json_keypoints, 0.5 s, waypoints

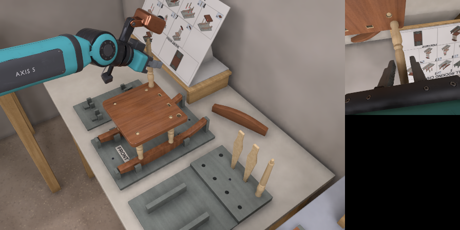R 977 -247 954, 75 -27 -60, 34 94 0, 33. Base. Camera 337 -621 1514, 61 30 -73, 44 -90 0
{"arm": {"points": [887.4, -213.7, 1027.0, 968.0, -271.8, 954.6, 986.3, -221.6, 954.4]}, "base": [0.0, 0.0, 0.000]}

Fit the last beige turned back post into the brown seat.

{"arm": {"points": [863.8, -206.5, 1029.4, 944.1, -264.7, 956.7, 962.4, -214.5, 956.5]}}
